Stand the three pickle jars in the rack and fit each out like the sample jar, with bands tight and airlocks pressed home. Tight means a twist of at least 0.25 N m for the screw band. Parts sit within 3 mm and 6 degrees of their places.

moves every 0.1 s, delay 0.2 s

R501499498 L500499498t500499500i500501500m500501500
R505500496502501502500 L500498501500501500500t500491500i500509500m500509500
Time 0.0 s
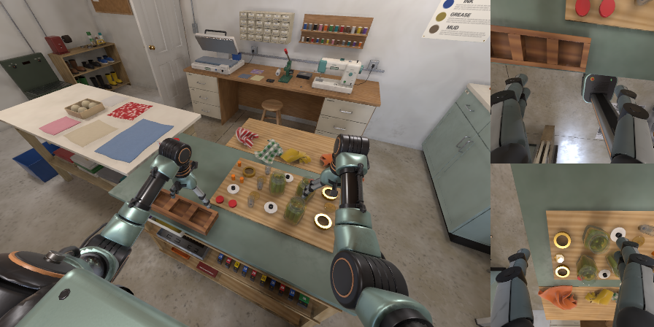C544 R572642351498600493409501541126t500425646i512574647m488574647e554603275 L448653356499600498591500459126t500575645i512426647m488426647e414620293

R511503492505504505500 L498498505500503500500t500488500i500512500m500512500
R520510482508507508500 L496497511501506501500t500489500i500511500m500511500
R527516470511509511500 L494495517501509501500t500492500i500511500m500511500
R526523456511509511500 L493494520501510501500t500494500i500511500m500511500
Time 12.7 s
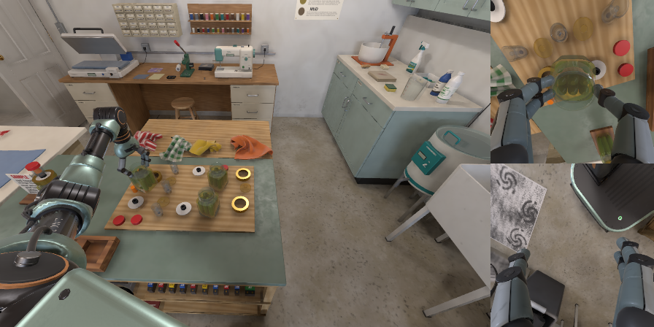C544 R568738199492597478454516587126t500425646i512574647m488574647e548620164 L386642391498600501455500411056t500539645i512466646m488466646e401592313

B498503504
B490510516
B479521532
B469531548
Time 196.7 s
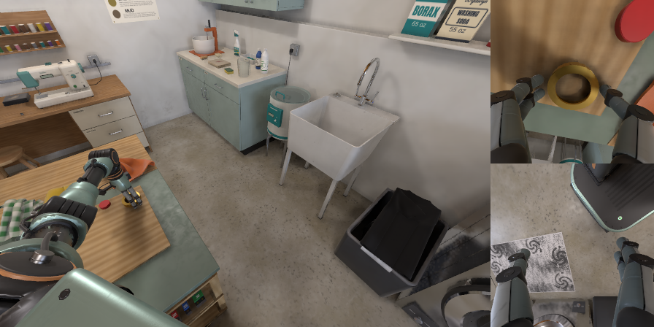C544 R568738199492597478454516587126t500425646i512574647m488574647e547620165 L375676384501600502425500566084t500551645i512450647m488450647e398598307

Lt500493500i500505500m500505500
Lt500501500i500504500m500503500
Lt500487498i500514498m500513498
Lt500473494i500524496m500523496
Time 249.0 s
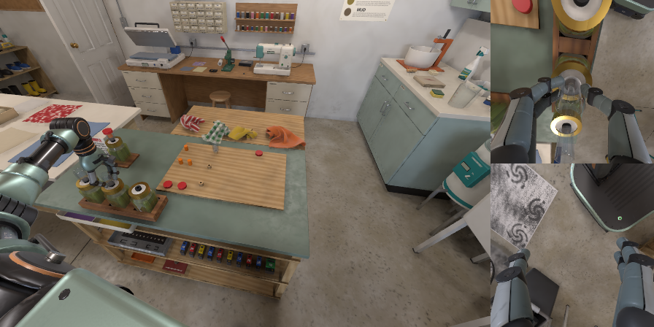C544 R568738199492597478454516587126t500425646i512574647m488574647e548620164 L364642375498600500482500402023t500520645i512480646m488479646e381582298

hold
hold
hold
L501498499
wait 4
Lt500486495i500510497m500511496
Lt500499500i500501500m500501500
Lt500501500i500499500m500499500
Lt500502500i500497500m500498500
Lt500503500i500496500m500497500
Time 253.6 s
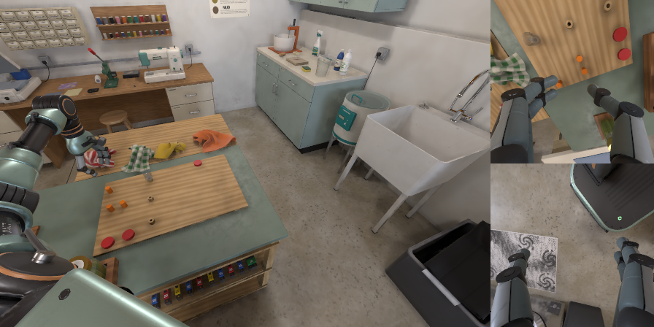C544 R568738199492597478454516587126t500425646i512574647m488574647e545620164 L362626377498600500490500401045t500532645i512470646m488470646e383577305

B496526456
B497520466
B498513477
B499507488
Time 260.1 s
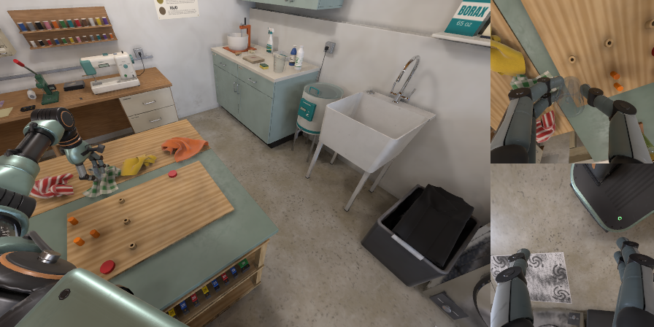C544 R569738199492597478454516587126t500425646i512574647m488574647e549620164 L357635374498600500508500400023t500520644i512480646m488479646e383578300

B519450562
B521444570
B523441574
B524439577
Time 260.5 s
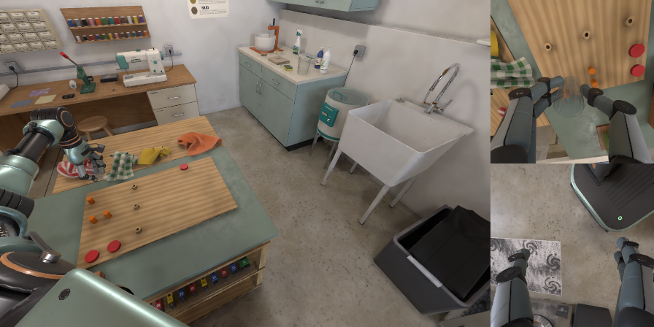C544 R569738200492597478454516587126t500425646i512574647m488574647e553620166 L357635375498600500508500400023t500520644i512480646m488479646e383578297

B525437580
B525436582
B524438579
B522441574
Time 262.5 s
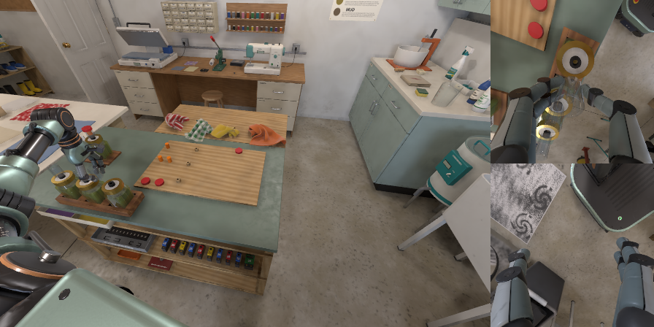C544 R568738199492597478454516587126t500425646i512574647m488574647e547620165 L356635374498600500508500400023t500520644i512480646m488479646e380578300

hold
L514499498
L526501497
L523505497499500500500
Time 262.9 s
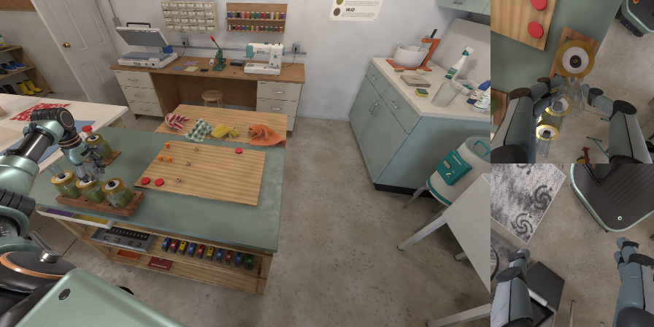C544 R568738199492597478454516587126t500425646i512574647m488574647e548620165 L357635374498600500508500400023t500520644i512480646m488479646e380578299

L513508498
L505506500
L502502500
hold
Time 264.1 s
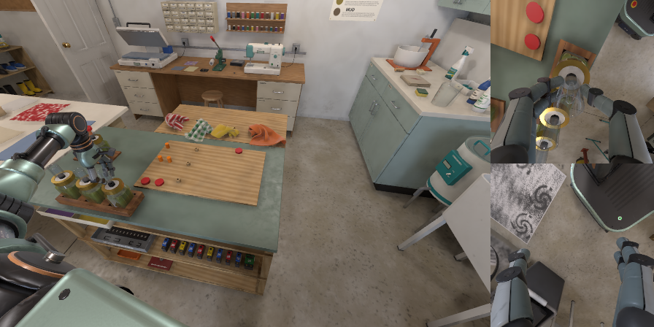C544 R568738199492597478454516587126t500425646i512574647m488574647e547620165 L364638374498600499508499400023t500520644i512480646m488479646e380580298

hold
L501499499
L501501499
L501503499
L500503498
L500503499
L500503499
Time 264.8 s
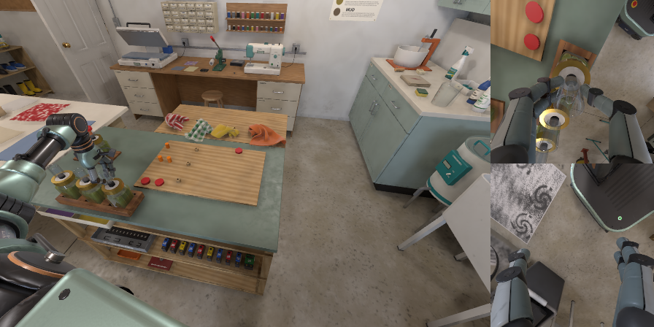C544 R568738199492597478454516587126t500425646i512574647m488574647e547620165 L364639374498600499508499400023t500520644i512480646m488479646e380580298

L501503499
L500503499
L500504499
L501503499
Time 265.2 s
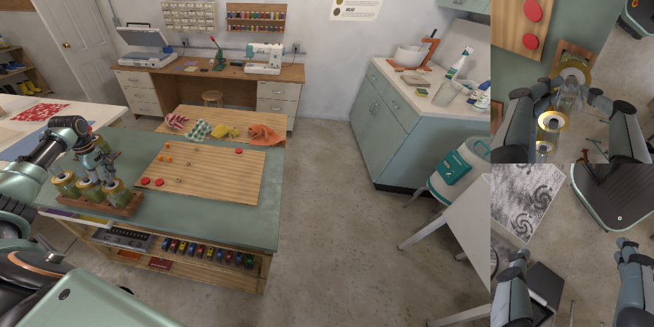C544 R568738199492597478454516587126t500425646i512574647m488574647e547620165 L364641374498600499508499400023t500520644i512480646m488479646e381581298

L501502499
L500501499
L500501499
L501501499
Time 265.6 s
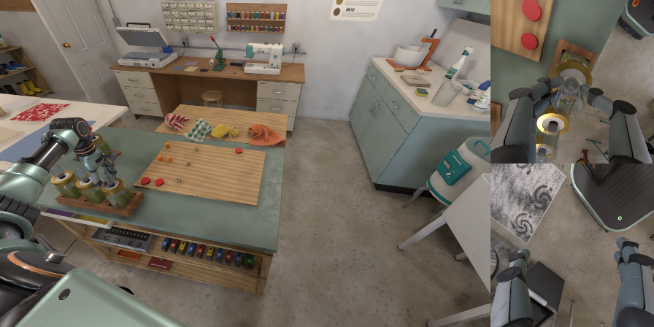C544 R568738200492597478454516587126t500425646i512574647m488574647e547620165 L364643374498600499508499400023t500520644i512480646m488480646e381582298

hold
hold
hold
hold
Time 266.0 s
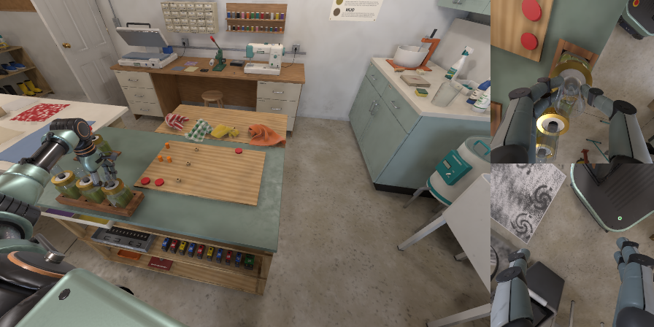C544 R568738200492597478454516587126t500425646i512574647m488574647e547620165 L364643374498600500508500400023t500520644i512480645m488480645e381582299

L500499499
L500498499
L501497499
hold
L501496498
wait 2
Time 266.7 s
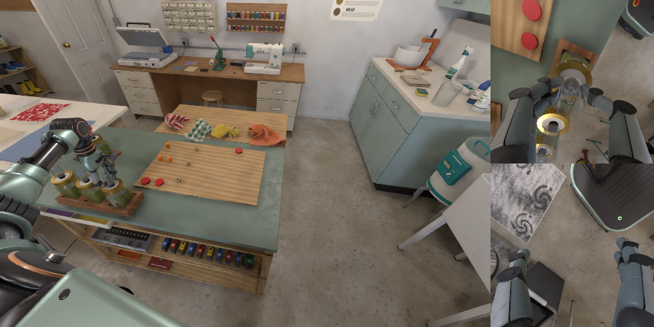C544 R568738199492597478454516587126t500425646i512574647m488574647e547620165 L364643374498600499508500400023t500520644i512480645m488480645e381582298

L501498498
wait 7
Lt500474488
Lt500487495i500511496m500512496
Lt500501500i500500501m500500501
Lt500501500i500498500m500498500
Lt500502500i500497500m500497500
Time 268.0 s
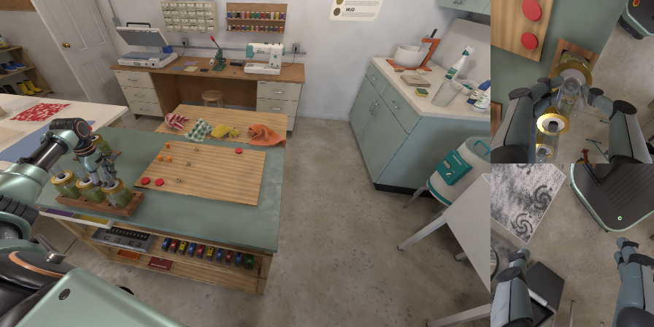C544 R568738199492597478454516587126t500425646i512574647m488574647e548620165 L364643374498600499508500400025t500522644i512479646m488479646e381582298

L501499499t500503500i500497500m500497500
Lt500507500i500493500m500494500
Li500493500m500493500
Lt500505501m500495500
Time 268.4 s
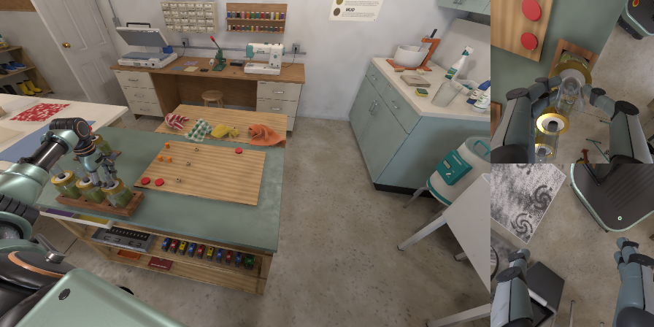C544 R568738200492597478454516587126t500425646i512574647m488574647e547620165 L364643374498600499508499400031t500524644i512476646m488476646e381582298

Lt500503501
hold
L501488499
L501472499
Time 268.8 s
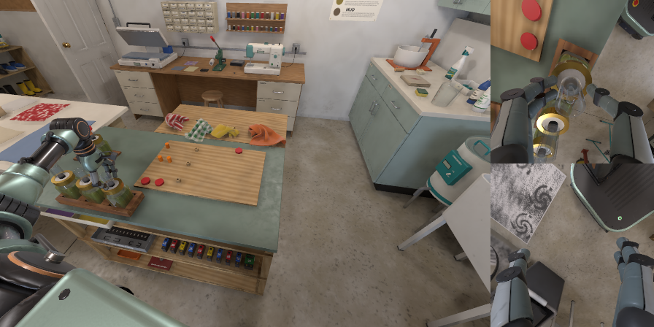C544 R568738200492597478454516587126t500425646i512574647m488574647e547620165 L364643374498600499508499400044t500531645i512470646m488470646e381582298

L507461503
L516459508500499500500
L528473515500498500500
L540496522500498500500
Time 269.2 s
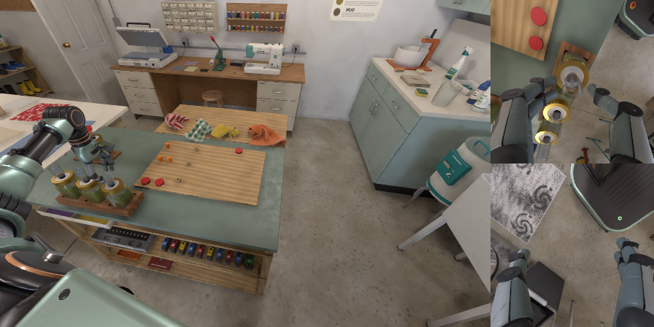C544 R568738200492597478454516587126t500425646i512574647m488574647e548620165 L367629376498600499509500400044t500531645i512470646m488470646e381578300

L543521523500497500500
L538538520500497500500
L530548515500497500500
L526551511
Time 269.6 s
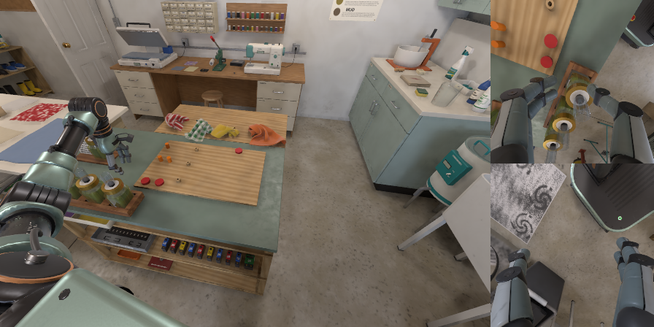C544 R568738199492597478454516587126t500425646i512574647m488574647e547620164 L383635384498600499513499401044t500531645i512470646m488470646e393589309

L520546507501498501500
L513539504501498501500
L506525501
hold
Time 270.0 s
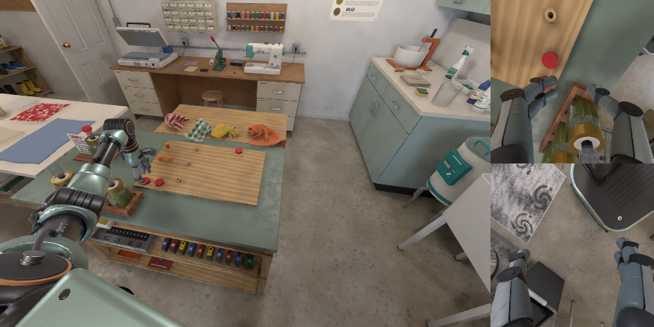C544 R568738199492597478454516587126t500425646i512574647m488574647e547620165 L391655388498600499516499401044t500531645i512470646m488470646e404597312

hold
L500498498
hold
B501504498
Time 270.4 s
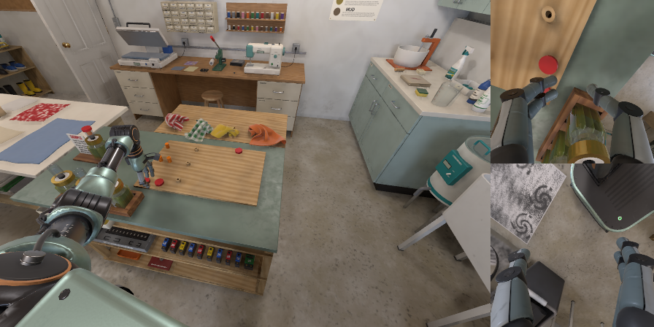C544 R568738199492597478454516587126t500425646i512574647m488574647e547620165 L392658388498600499516500401044t500531645i512470646m488470646e405598312

B504513494
B509526489
B514539483
B517550479
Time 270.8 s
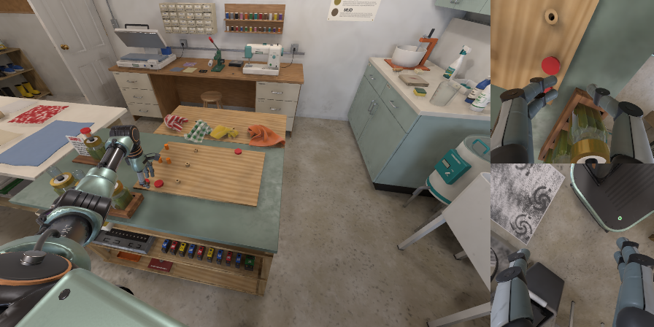C543 R567739201491597478454515587126t500425646i512574647m488574647e545620166 L391657389497600500516500401044t500531645i512470646m488470646e403598314

B520557475
B521559474
B521560473
B520557475
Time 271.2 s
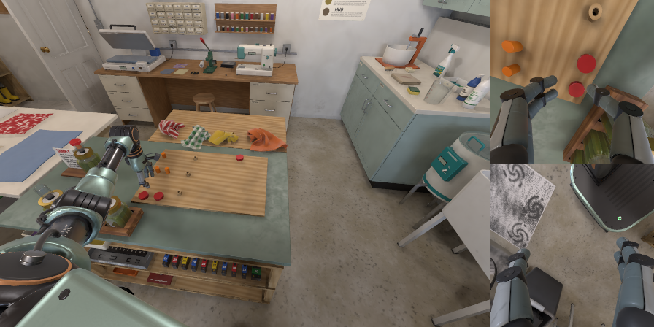C544 R568738200492597478454516587126t500425646i512574647m488574647e551620163 L392658388498600500516500401044t500531645i512470646m488470646e407598309

B518550478
B515542481
B510531486
B506518492
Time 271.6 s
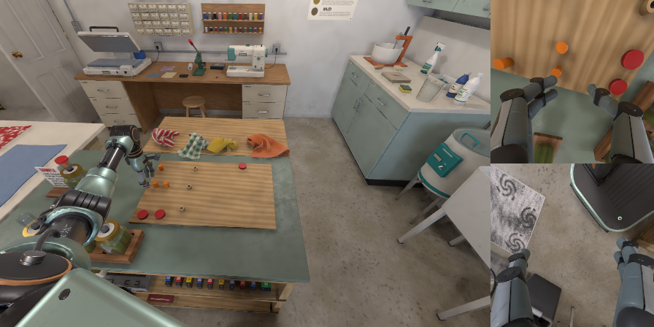C544 R569738199492597478454516587126t500425646i512574647m488574647e548620164 L393659388498600499516499401044t500531645i512470646m488470646e406598311

hold
hold
hold
hold
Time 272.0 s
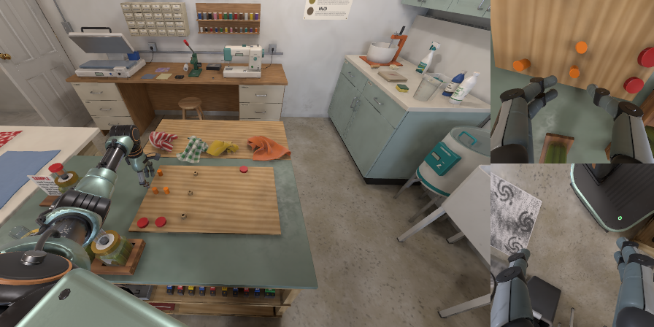C544 R568738199492597478454516587126t500425646i512574647m488574647e548620164 L393658388498600499516500401044t500531645i512470646m488470646e405598311

hold
L498501501
hold
hold
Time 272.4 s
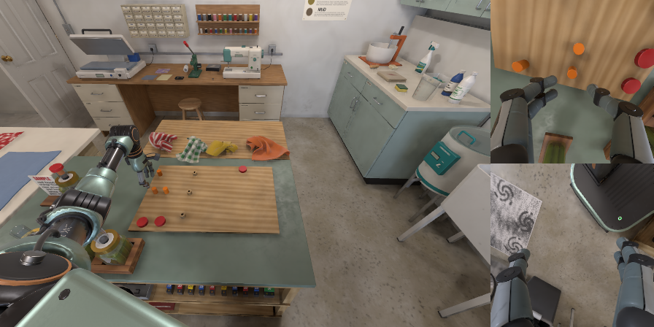C544 R568738199492597478454516587126t500425646i512574647m488574647e547620164 L392658388498600499516500401044t500531645i512470646m488470646e405598312

hold
L504515497t500495500i500504500m500504500
L506532496
L505533496t500495500i500504500m500504500
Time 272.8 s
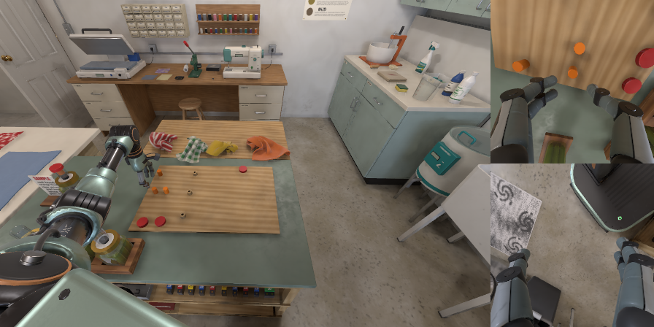C544 R568738200492597478454516587126t500425646i512574647m488574647e547620165 L392661388498600500516500401042t500530645i512470646m488471646e405599312

L502522498t500497500i500504500m500504500
L501511499t500497499i500502500m500502500
Lt500490497i500507499m500507499
Lt500498500i500501500m500501500
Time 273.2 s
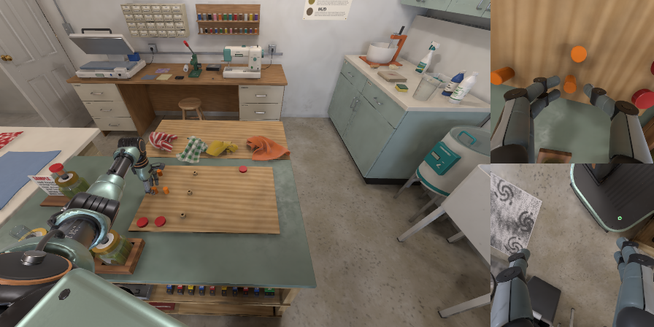C544 R568738199492597478454516587126t500425646i512574647m488574647e547620164 L394672387498600499516499401032t500525645i512475646m488475646e409601312

Lt500494499i500505499m500505499
Lt500500502i500502501m500502501
Lt500492501i500510501m500510501
Lt500498501i500510501m500510501
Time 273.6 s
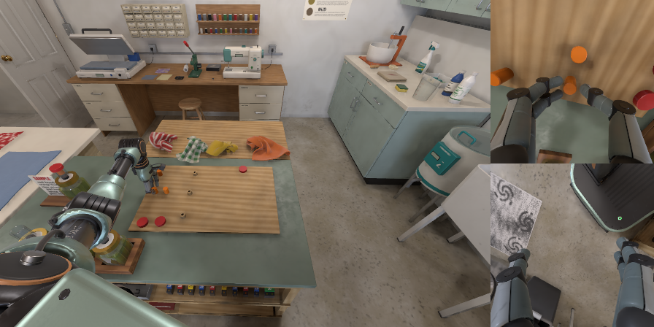C544 R568738199492597478454516587126t500425646i512574647m488574647e547620165 L394672387498600499516500401022t500519644i512479646m488479646e409601312

Lt500496500i500505500m500505500
Lt500498499i500501499m500501499
Lt500493497i500502498m500503498
Lt500490496i500506497m500506497
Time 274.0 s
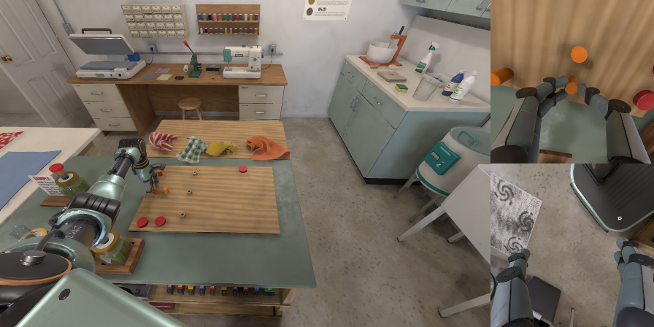C544 R568738199492597478454516587126t500425646i512574647m488574647e547620165 L394672387498600499516500401014t500516646i512485647m488485647e409601312

Lt500489496i500508497m500509497
hold
hold
L497482497
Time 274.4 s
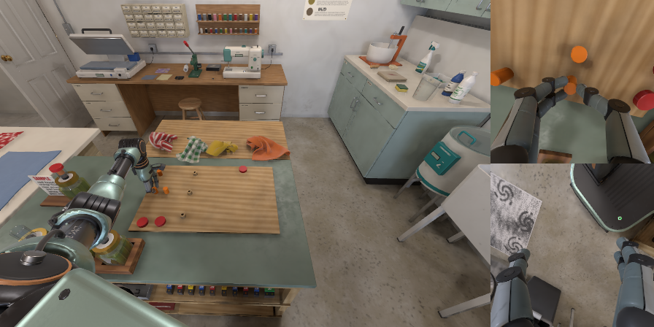C544 R568738199492597478454516587126t500425646i512574647m488574647e547620165 L394672387498600499516500401011t500514645i512486646m488486646e409601312

L491464495501499500500
L479451492501498500500
L472448490500497500500
L467444490499497500500
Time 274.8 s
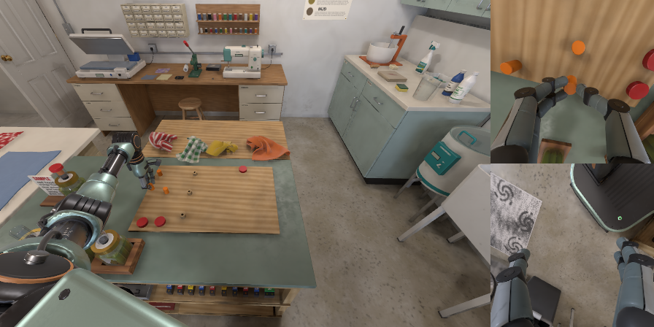C544 R568738199492597478454516587126t500425646i512574647m488574647e547620164 L389660386498600500517501401011t500514645i512486646m488486647e402599309

L469445490499497499500
L469443490500497499500
L471445490500497500500
L475453492500497500500
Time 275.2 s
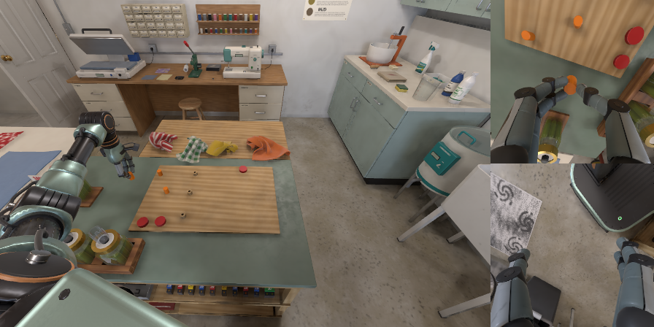C544 R568738199492597478454516587126t500425646i512574647m488574647e547620165 L378640383498600500521500402011t500514645i512486646m488486647e393590307

L482465494500498500500
L490480496
L497492498
hold
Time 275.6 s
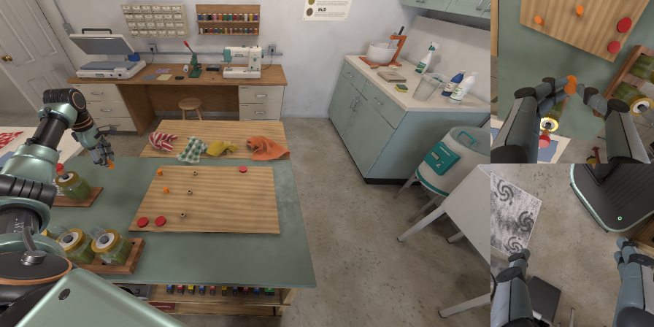C544 R568738200492597478454516587126t500425646i512574647m488574647e547620165 L368622380498600500524501403011t500514645i512486646m488486647e387580307

hold
B499500501
B492500511
B478499527
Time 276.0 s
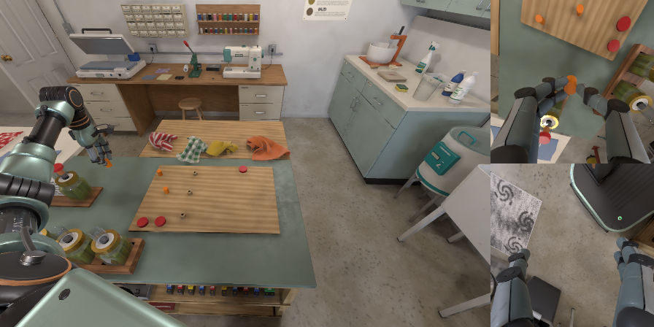C544 R568738199492597478454516587126t500425646i512574647m488574647e547620165 L368621380498600500524500403011t500514645i512486646m488486647e386579307

B463498544
B453498556
B450498561
B453498557
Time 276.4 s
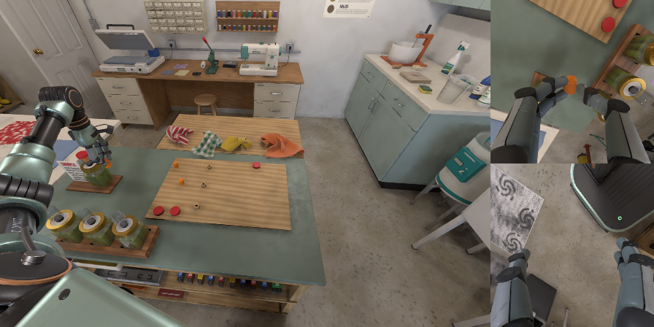C544 R567738198492597478454516587126t500425646i512574647m488574647e546620162 L367622379498600499524500403011t500514645i512486646m488486647e385579304

B463498546
B478499528
hold
hold
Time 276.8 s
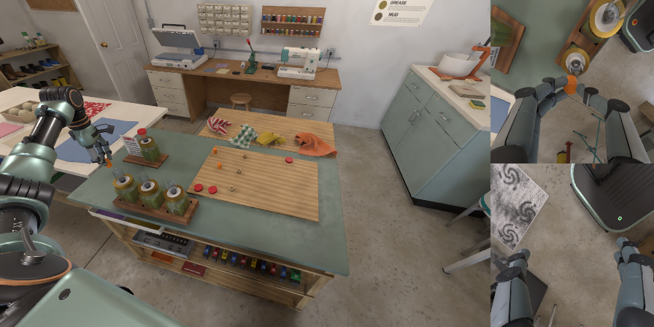C543 R569738201492597479454516587126t500425646i512574647m488574647e549621168 L368621381498600501524501403011t500514645i512486646m488486647e388580310

hold
hold
hold
hold
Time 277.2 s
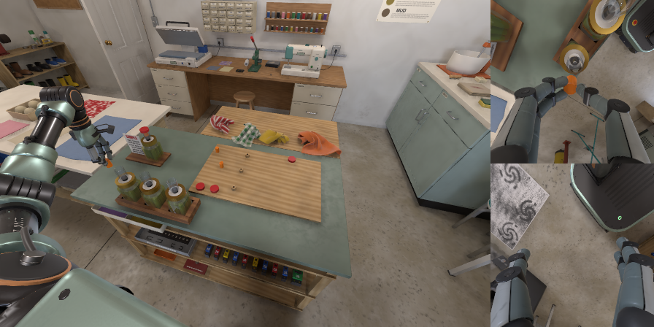C544 R568738199492597478454516587126t500425646i512574647m488574647e547620163 L367622380498600500524500403011t500514645i512486646m488486647e386579305

hold
hold
hold
hold
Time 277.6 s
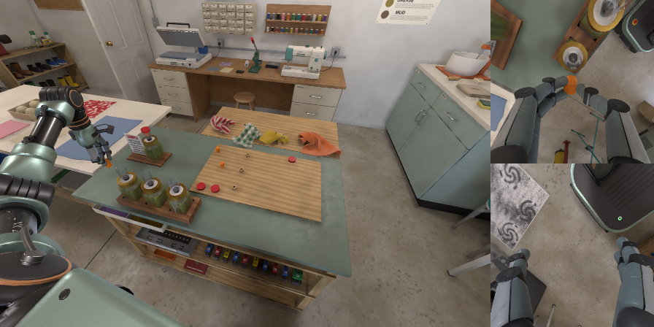C544 R568738200492597478454516587126t500425646i512574647m488574647e547620165 L368621380498600500524501403011t500514645i512486646m488486647e386579307

L511500500
L521502501500499500500
L520510501
L512517501
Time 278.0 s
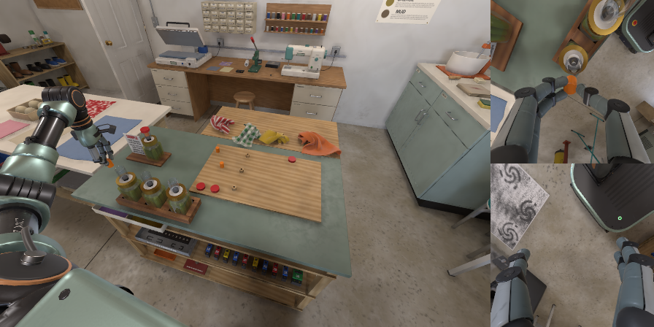C544 R568738199492597478454516587126t500425646i512574647m488574647e548620165 L371622381498600500524500403011t500514645i512486646m488486647e387580307

L505518500
L501514499
L500506498
hold
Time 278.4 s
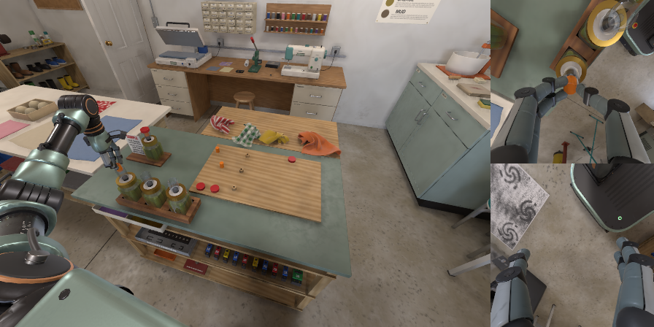C544 R568738199492597478454516587126t500425646i512574647m488574647e547620165 L374629381498600500525500403011t500514645i512486646m488486647e388584307

L501498498500500500500
L501498499
hold
Lt500493498i500505499m500507498
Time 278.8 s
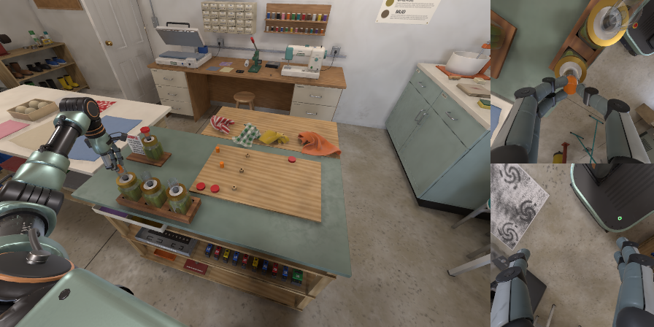C544 R568738200492597478454516587126t500425646i512574647m488574647e547620165 L375630381498600499525500403011t500514645i512486646m488486647e388584306

Lt500498499i500502499m500502499
Lt500501500i500499500m500499500
Lt500502500i500498500m500498500
Lt500503500i500497500m500497500
